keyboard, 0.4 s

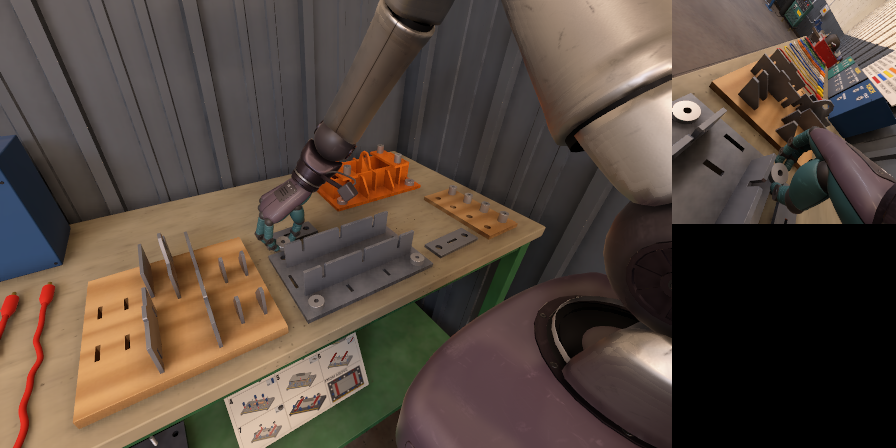R -110 395 516, -10 98 17, -86 0 -51, 22, tips 15 26 124, 24 63 125, 6 62 124, -10 43 56, -22 42 51. Base. Camera 434, 0 56 83, 100 -1 0

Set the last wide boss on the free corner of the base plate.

> d1 f4 x15
